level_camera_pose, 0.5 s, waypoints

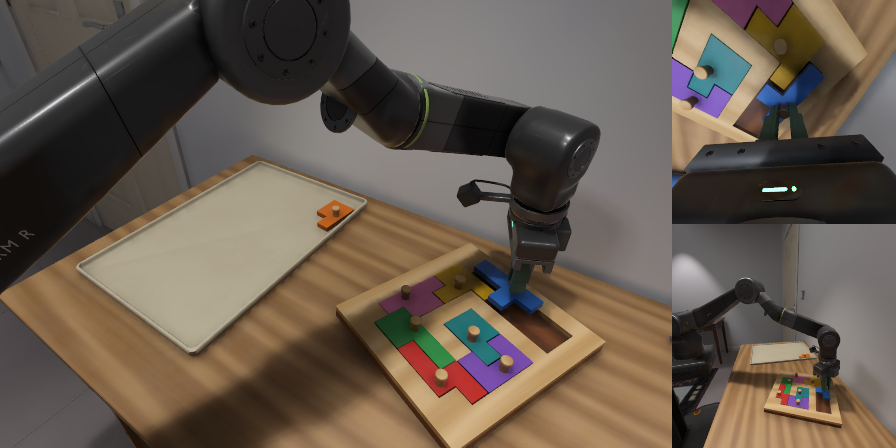R 263 450 455, 6 100 4, 23 -5 97, 14. Base. Camera 513, -1 60 80, 100 2 0
R566612364506600504523495597014 B500500500

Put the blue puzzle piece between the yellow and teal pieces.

R566615364506600504523495597000 B500499500
